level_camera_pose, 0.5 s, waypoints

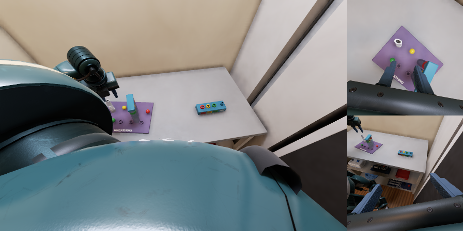R 407 186 -58, -31 58 75, 83 -22 51, 110. L -277 407 378, -14 96 25, 89 1 45, 41. Base. Head 32 56. Camera 575, 0 82 57, 100 0 0
R602547235469558575583478551110 L431602344486596525589501545041 B500500500 E500500

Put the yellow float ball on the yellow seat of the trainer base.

L431611351494600503556501583041 E499500
